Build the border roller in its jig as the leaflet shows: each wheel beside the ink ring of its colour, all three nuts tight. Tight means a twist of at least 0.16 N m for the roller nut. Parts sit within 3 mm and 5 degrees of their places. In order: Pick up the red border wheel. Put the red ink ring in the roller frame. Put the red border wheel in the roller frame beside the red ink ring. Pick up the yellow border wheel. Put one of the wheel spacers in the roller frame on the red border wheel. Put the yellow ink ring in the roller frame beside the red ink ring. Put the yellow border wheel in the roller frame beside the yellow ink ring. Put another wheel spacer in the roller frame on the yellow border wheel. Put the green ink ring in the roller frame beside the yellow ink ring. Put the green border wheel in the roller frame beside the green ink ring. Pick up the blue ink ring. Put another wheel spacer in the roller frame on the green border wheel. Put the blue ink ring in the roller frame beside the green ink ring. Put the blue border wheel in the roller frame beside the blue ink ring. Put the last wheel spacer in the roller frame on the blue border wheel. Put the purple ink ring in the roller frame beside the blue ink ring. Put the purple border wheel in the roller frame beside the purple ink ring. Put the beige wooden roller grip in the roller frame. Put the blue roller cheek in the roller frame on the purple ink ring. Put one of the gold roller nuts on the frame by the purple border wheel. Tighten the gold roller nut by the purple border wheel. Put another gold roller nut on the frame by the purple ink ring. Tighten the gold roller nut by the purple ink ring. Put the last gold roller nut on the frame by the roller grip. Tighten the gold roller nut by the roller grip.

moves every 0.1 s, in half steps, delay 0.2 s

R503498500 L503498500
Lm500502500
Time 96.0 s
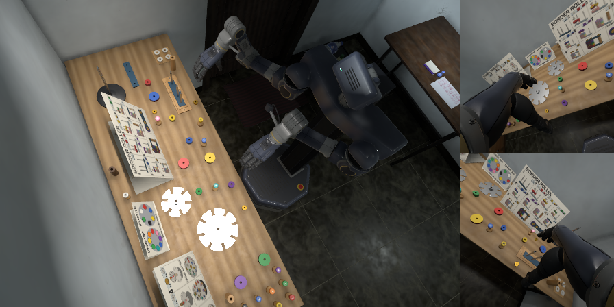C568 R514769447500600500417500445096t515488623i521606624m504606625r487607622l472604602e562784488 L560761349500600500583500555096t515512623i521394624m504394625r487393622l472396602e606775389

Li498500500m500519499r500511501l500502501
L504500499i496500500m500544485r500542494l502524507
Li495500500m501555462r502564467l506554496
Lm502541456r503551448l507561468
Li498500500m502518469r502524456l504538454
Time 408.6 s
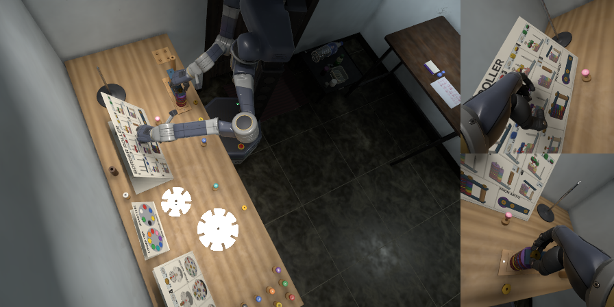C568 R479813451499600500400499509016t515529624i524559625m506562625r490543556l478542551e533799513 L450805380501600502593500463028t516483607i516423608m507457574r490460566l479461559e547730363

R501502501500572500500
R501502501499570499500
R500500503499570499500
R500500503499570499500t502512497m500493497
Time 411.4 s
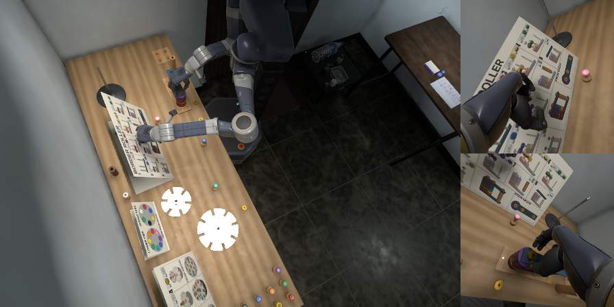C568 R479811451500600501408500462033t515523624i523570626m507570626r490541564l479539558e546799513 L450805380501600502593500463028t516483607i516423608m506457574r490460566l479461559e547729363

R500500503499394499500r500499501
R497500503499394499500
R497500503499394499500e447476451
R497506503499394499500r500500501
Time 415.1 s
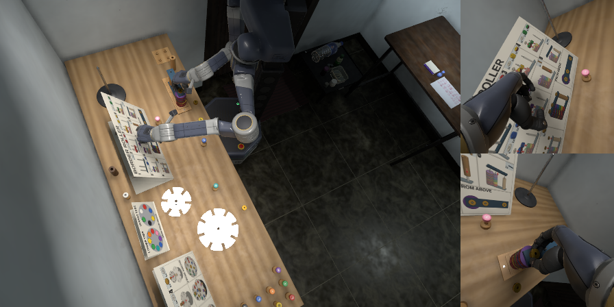C568 R479814451499600499417500556016t514531624i524563625m506561625r490542556l478542551e547789496 L450805380501600502593500463028t516483607i516423608m507457574r490460566l479461559e547730363

R499500501500602500500e474404415
R500500503501588499500e473402430
R503498503501566499500e469420449
R503498503500536500500
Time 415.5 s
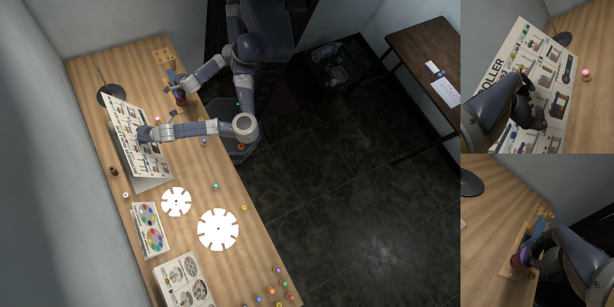C568 R479814451499600500478500597016t514531624i524563625m506561625r490542556l478542551e541770479 L450805379501600502593500463028t516483607i516423608m506457574r490460566l479461559e547729363

R501498501500512500500
hold
hold
R500498503499498499500t503509498i499496499m500497499r500501500e502492496
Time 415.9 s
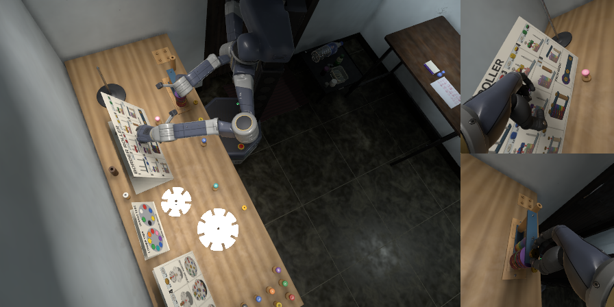C568 R479814451499600501494499600016t514531624i524563625m506561625r490542556l478542551e539765476 L450805380501600502593500463028t516483607i516423608m507457574r490460566l479461559e547729363

R500498503499492499500t501503500i500499500m500499500e510492496
R501496501500474500500t500499500i500501500m500501500r500499500e527502502
R503492503500452500500t500498500i500502500m500502500r500499500
R503488503500426500500t499497500i500503500m500503500
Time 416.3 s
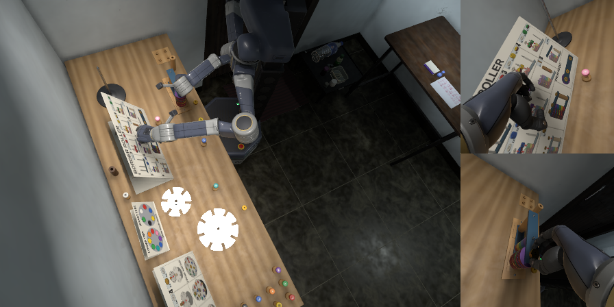C568 R479814451500600500488500599018t514530625i524564626m506561626r490543556l478542551e540764476 L450805379501600502593500463028t516483607i516423608m506457574r490460566l479461559e547730363

R503486503499404501500t500496500i500504500m500504500
R504490502499396501500t500495500i500504500m500507499r500500503l500499504
R503494503501394501500r500499504l500499503e535576576
R501498504501394501500t501498500m500503500r500499507l501498506e493590593
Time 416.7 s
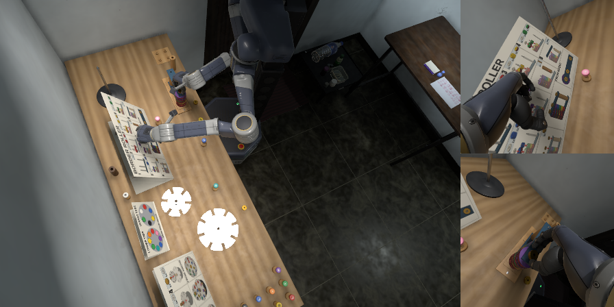C568 R479811451500600499426501567027t514525625i524568625m506567626r490542557l478541552e556778487 L450805380501600502593500463028t516483607i516423608m506457574r490460566l479461559e547729363

R500498503501394501500i500501500l500499503e456594606
R500500503500394500500r500500504l500500503e435578604
R503502503501394499500l500500502e444552587
R504502504501394499500r500500502
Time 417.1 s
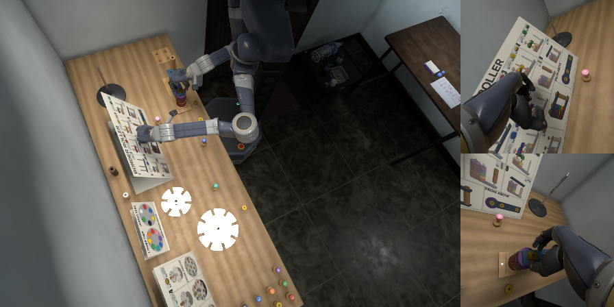C568 R479811451499600500400499491032t515523625i524570625m506570626r490541564l478540557e549797509 L450805380501600502593500463028t516483607i516423608m506457574r490460566l479461559e547730363

R504500504499394499500l501499502
R501498504499396499500
R498500504499396499500
R497500503499394499500
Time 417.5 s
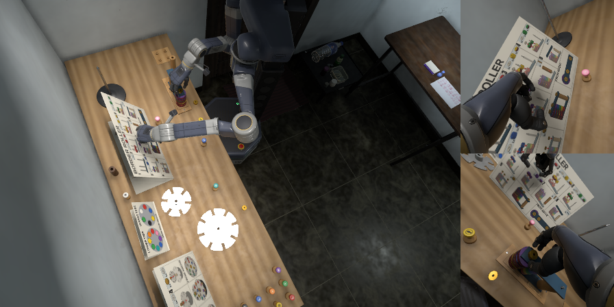C568 R480811451499600501438500421032t515523625i524570625m506570626r491541566l479539559e541801518 L450805380501600502593500463028t516483607i516423608m507457574r490460566l479461559e547730363

R497500503500394497500e447476451
R497506503500394497500
R500510503499396499500
R500510503500412500500
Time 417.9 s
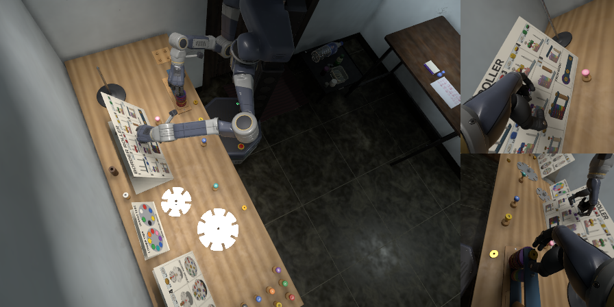C568 R479812451500600501516501401032t515523625i524570625m506570626r491541566l479539559e530797510 L450805380501600502593500463028t516483607i516423608m506457574r490460566l479461559e547730363

R500508503500434500500e456472473
R501504504499464499500
hold
R503498503500498500500
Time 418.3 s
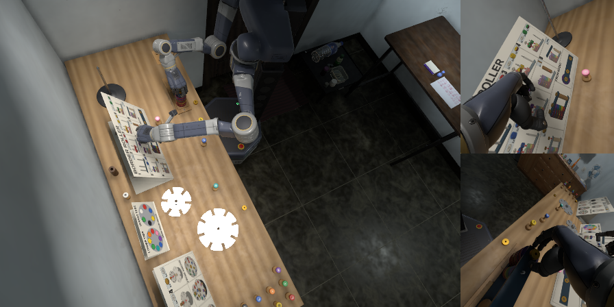C568 R479814451500600500562500421032t515523625i524570625m506570626r491541566l479539559e520791505 L450805379501600502593500463028t516483607i516423608m506457574r490460566l479461559e547729363

hold
hold
R501500501500504500500t500505500i500495500m500495500
R501500501500506500500t500506500
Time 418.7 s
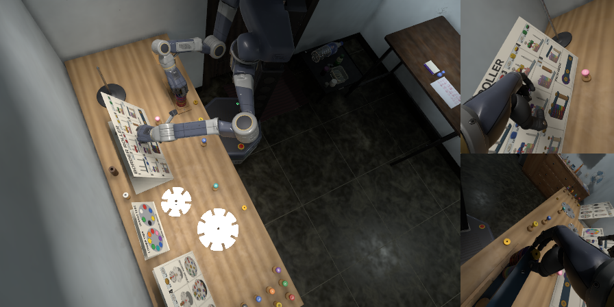C568 R479814451500600500563500422032t515523625i524570625m506570626r491541566l479539559e520791505 L450805380501600502593500463028t516483607i516423608m506457574r490460566l479461559e547729363

R501498501500506500500t500506500i500495500m500494500
R501498501500506500500t500505500i500494500m500494500
Rt500505500i500495500m500494500
R501498501500508500500t500500499i500494500m500499500
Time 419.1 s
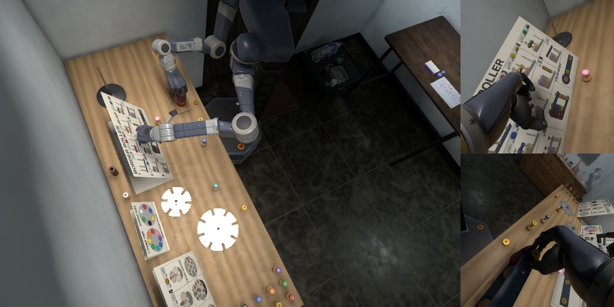C568 R479814451500600500560500420021t515529625i524565626m506564626r491541566l479539559e521792505 L450805380501600502593500463028t516483607i516423608m506457574r490460566l479461559e547730363

R501498501500526500500t500506498i500498499m500497498
R501500504500548500500t501512496i499496498m500495497r500500497l500500498
R501500504500574503500t501515496i499496498m500493497
R503500503501594501500t501511497m500494497l501500497e566532539
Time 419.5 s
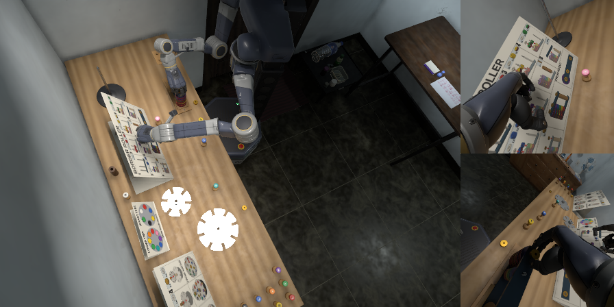C568 R479814451500600500542500409018t515530624i524562626m506563626r491541565l479539559e525794507 L450805379501600502593500463028t516483607i516423608m506457574r490460566l479461559e547730363

R503500503500602500500m500493497r499500497l501501497
R503500503499604501500t502512497i499495498m500492497
R501498501499606501500t502513497i499494498r500500497l500500498
R501498501500606500500t502514496m499491497r500501497l500500498e538506514
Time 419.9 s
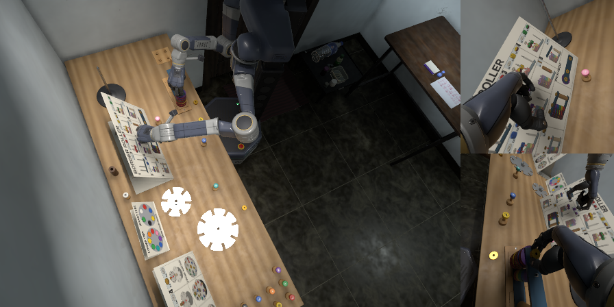C568 R479814451500600500467500405017t515531624i524562625m506563625r490541561l479540555e538801517 L451805379501600502593500463028t516483607i516423608m507457574r490460566l479461559e547730363

R501500501500606500500l500500498
R501500501500606500500r500501497l500501498
R501498501500606500500l500501498
R501498501500606500500
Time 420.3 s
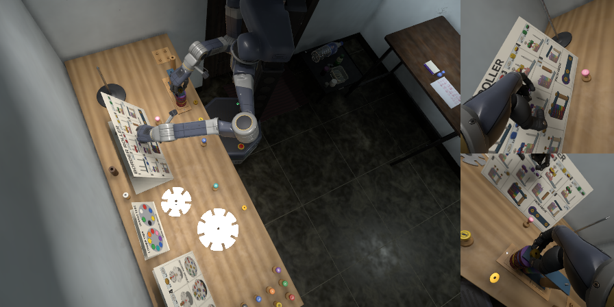C568 R479814451500600500409500459017t515531624i524562625m506563626r490541558l479540553e545800517 L450805380501600502593500463028t516483607i516423608m507457574r490460566l479461559e547730363

R501500501501604501500r500501499l500501499e516458420
R501500501501604501500
R501498501500606500500
R500498503500606500500
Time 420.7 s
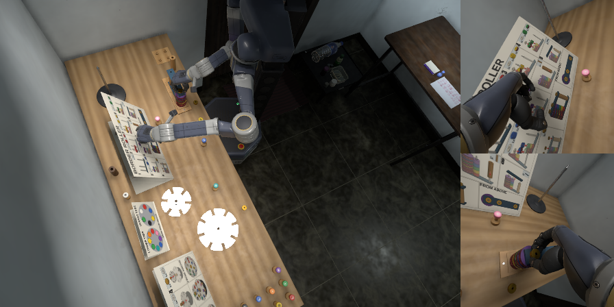C568 R479814451500600500407500537016t515531624i524562625m506563626r490542557l478541551e548792501 L450805380501600502593500463028t516483607i516423608m506457574r490460566l479461559e547730363

R500498503500606500500e468420418
R498498504500602500500e471406418
R500498503499586501500e474408431
R501498501499566501500e472422452
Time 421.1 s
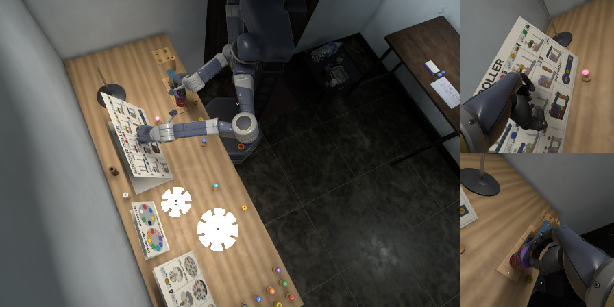C568 R479814451500600500463500593016t515531624i524561625m506563626r490542557l478541551e542774482 L450805379501600502593500463028t516483607i516423608m506457574r490460566l479461559e547729363

R501498501500538500500
hold
hold
hold
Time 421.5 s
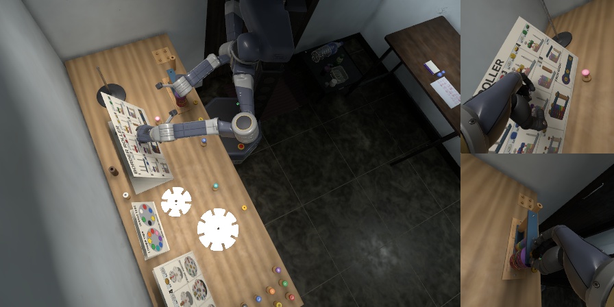C568 R479814451500600501494499600016t515531624i524561625m505563626r490542556l478541551e538764476 L450805380501600502593500463028t516483607i516423608m506457574r490460566l479461559e547729363

R503498503499498501500t501507498i499497499m500496498
R501498501499492501500t500499500i500499500m500499500e512494495
R501494501500474500500t500498500i500502500m500501500e528498498
R503490500500452500500t500497500i500503500m500503500
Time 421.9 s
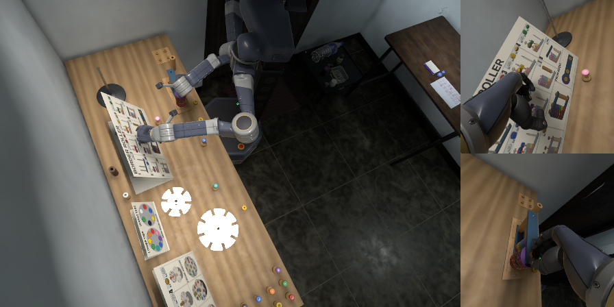C568 R479814451499600500491500600018t515530624i524562625m505563626r490542556l478541551e540764476 L450805380501600502593500463028t516483607i516423608m507457574r490460566l479461559e547729363

R504488502500426500500t500497500i500504500m500504500
R506486503500404500500t500495500i500506500m500506499r500499502l500499501
R504490504500396500500r500499504l500499504
R501496504501394501500l500499503e535578576
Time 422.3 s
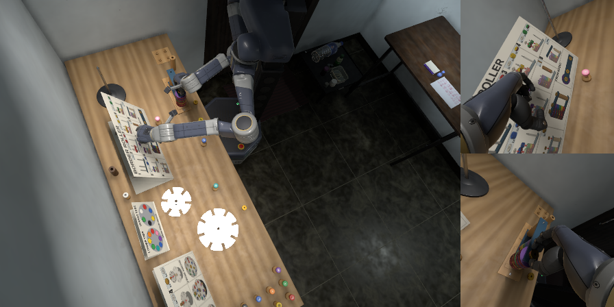C568 R479812451500600500441500581026t515526624i524567625m505568626r490542557l478541551e552773483 L450805379501600502593500463028t516483607i516423608m507457574r490460566l479461559e547729363

R498498504501394501500i499501500m501500500r500499506l501499505e495592595
R498498504500394500500l501499504e456592606
R501500504500394500500r500499505l501499504e436578605
R504502504500394500500r500500502l500500502e444554590
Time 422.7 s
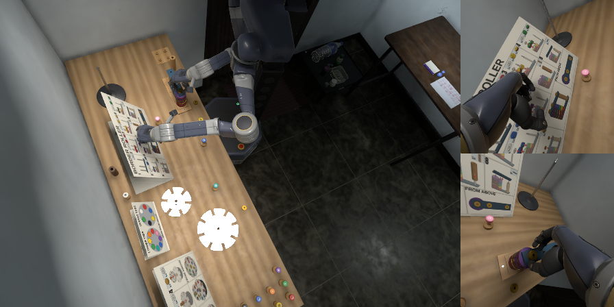C568 R479811451499600500401499512031t515524624i524570625m506570625r491540563l479539557e552792503 L450805380501600502593500463028t516483607i516423608m506457574r490460566l479461559e547729363

R504502504501394499500r500500502
R503500503500394497500l500500501
R500500503499394499500
R498500504499396499500
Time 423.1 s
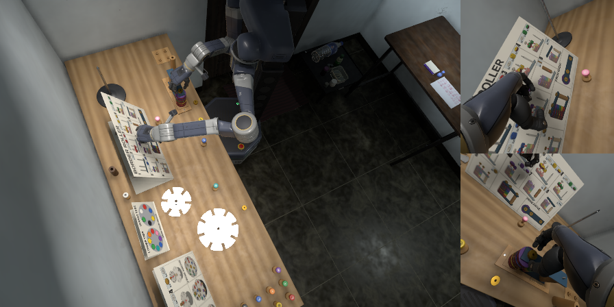C568 R479811451500600501418500443031t515524624i523570625m506570625r491540566l479539559e544800516 L450805380501600502593500463028t516483607i516423608m507457574r490460566l479461559e547730363

R498500504499396499500
R497500503499394499500e447476451
R497506503500394497500
R500510503500396497500
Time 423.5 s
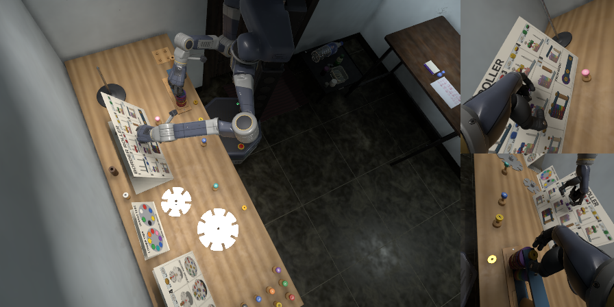C568 R479811451499600500495500400031t515524624i523570625m506570625r491540566l479539560e534798512 L450805380501600502593500463028t516483607i516423608m506457574r490460566l479461559e547730363

R500510503500412500500
R500506503500434500500
R501502504499464499500
hold
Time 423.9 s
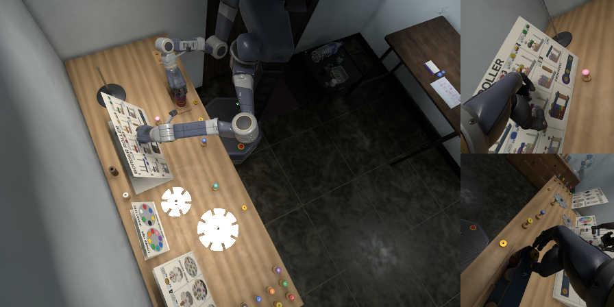C568 R479814451499600501558501419031t515524624i523570625m506570625r491540566l479539560e521792506 L450805379501600502593500463028t516483607i516423608m506457574r490460566l479461559e547730363

R501500501500498500500
R501500501
hold
hold
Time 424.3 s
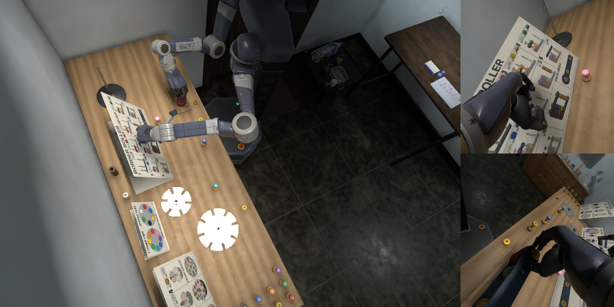C568 R479814451500600500563500422031t515524624i523570625m506570625r491540566l479539560e519791505 L450805380501600502593500463028t516483607i516423608m506457574r490460566l479461559e547729363

R501498501500504500500t500505500i500495500m500495500
R503498503500506500500
R503500503499506501500i500495500m500495500
Rt500504500i500495500m500495500
R501498501500504500500t500504500i500495500m500495500e505496493
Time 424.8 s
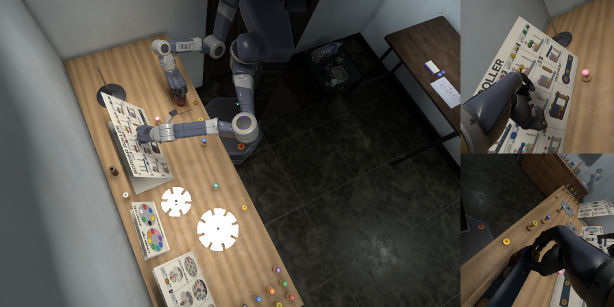C568 R479814451500600500560500420023t515528624i523566625m506566625r491540566l479539560e520792506 L450805380501600502593500463028t516483607i516423608m506457574r490460566l479461559e547730363

R500498503500510500500i501500500m500499500
R500500503500526500500t500504499i500498499m500498499r500500499
R501500504500546500500t501509497i499495498m500496497r500500497l500500498
R503498503500574500500t501513496i498491498m499493497l501500497
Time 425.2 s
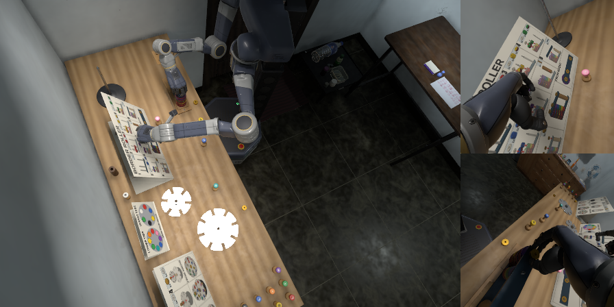C568 R479814451500600500555500416019t515530625i524564626m507563626r491540566l479539560e523793506 L450805379501600502593500463028t516483607i516423608m506457574r490460566l479461559e547729363

R504500502500596500500t502512496r500500497
R504498502500602500500t503512497i498491498r500500497l501501497e565530544
R504498502500604500500
R503500500501606501500r499500497l500500498
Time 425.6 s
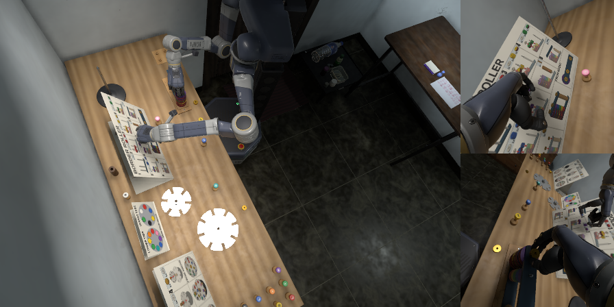C568 R479814451500600500496500400016t514531624i524563626m506562625r491540563l479539557e535799514 L450805380501600502593500463028t516483607i516423608m506457574r490460566l479461559e547730363

R503500500500604503500t504513496i499492497r499500497l500500498
R503500500499604501500e531498496
R503500500500606500500r500501497l500501498
R503498500500606500500
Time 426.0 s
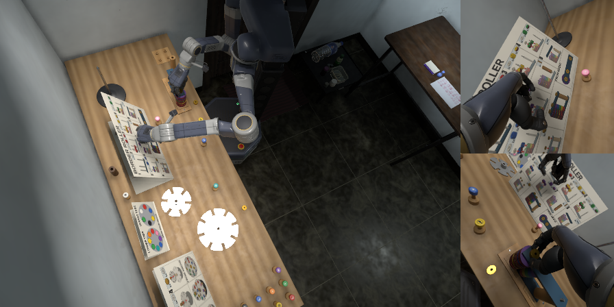C568 R479814451500600500426500433016t514531624i524563625m506561625r490540559l479540554e544801519 L450805380501600502593500463028t516483607i516423608m506457574r490460566l479461559e547730363

R503498497501606501500
R503498497503606500500r500501499l500501498
R501498499501604499500
R503498500500604500500e495436409
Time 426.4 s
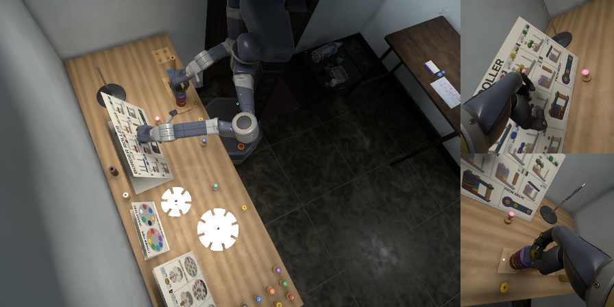C568 R479814451500600499400500509016t514531624i524563625m506561625r490541557l478541552e547795506 L450805380501600502593500463028t516483607i516423608m507457574r490460566l479461559e547730363

R503498500500606500500r500501499
R501498501501606499500
R500498503501604499500e468404415
R500498503501588499500e475400425
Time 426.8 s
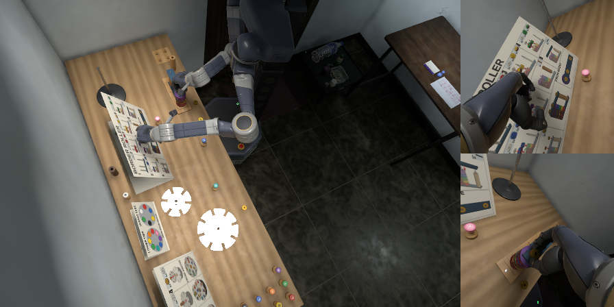C568 R479814451499600499430500571016t514531624i524563625m506561625r490542557l478542551e546785492 L450805380501600502593500463028t516483607i516423608m506457574r490460566l479461559e547729363

R503498500501566499500t504514496m501497499r499501500e472418449
R504498502500536500500
hold
R501498501499502499500t504511497m500497499
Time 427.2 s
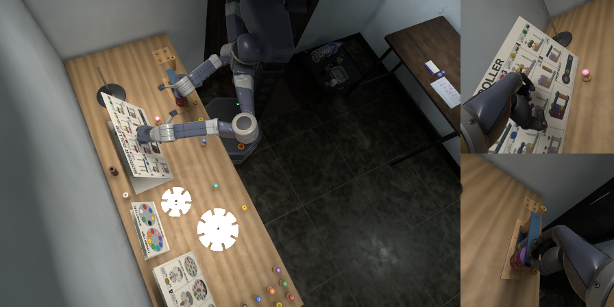C568 R479814451499600501489499599016t514531624i524562625m506561624r490542556l478542551e540766477 L450805379501600502593500463028t516483607i516423608m506457574r490460566l479461559e547730363

Rt504510497i499493498m500498499
R501498501500500500500t504509498m500498500
Rt502507499i499495499
R503498503500498500500t501502500i499498500m500499500e503494497
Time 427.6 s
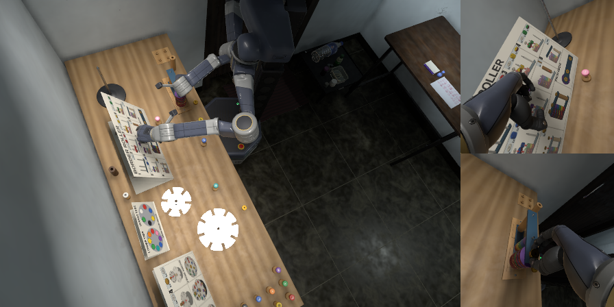C568 R479814451500600500494500600017t515531624i524563625m507561625r489543556l478542551e538764476 L450805380501600502593500463028t516483607i516423608m507457574r490460566l479461559e547730363

R503498503500492500500t500499500i500501500m500500499e510492496
R501496501499474501500t500498500i500502500m500502500e527502502
R501492501500452500500t500497500i500503500m500504500
R503488503500426500500t500496500i500504500m500504500
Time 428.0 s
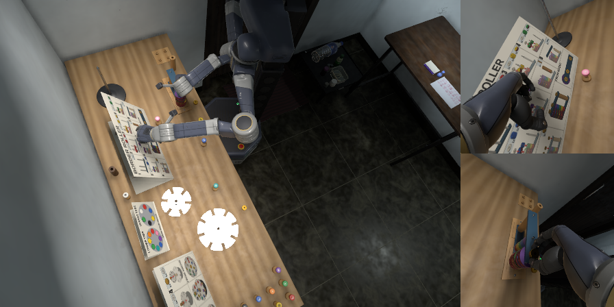C568 R479814451500600500488500599019t515529624i524564626m507562625r489543556l478542551e542764476 L450805380501600502593500463028t516483607i516423608m507457574r490460566l479461559e547729363

R503486503500404500500t500496500i500504500m500506500r500498503l500499504
R504490502500396500500m500505500r501497504l500499503
R503496503501394501500m500503500r500498507l501498506e537578575
R500498506501394501500r500499505l500500503e496592593
